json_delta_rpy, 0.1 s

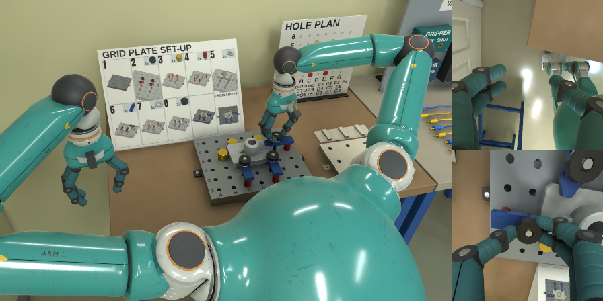R 425 -226 91, -1 0 -100, 4 100 0, 23, tips 0 -21 145, 12 18 146, -12 20 146. L 339 299 187, 0 0 -100, -10 -99 0, 54, tips 0 36 145, 12 -34 146, -12 -35 146. Base. Camera -269 360 787, 65 -39 -65, -49 -87 3

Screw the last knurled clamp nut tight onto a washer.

{"right": {"position": {"x": 0.6, "y": -0.2, "z": 0.0}, "rotation": {"roll": 0.1, "pitch": 0.1, "yaw": -1.9}, "grip": 0.06, "index": {"index_x": 0.0, "index_y": 1.2, "index_z": 0.9}}, "left": {"grip": 0.43}}
